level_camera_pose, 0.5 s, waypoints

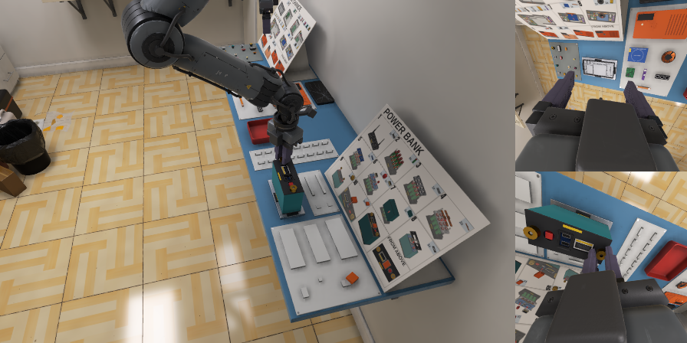R 74 674 690, 0 100 0, -68 0 73, 18. L 30 508 1283, 4 93 36, 4 35 -93, 94. Base. Camera 1622, 0 73 68, 100 0 0
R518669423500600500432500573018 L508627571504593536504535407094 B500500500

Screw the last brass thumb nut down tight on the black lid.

R519669423500600500432500573033
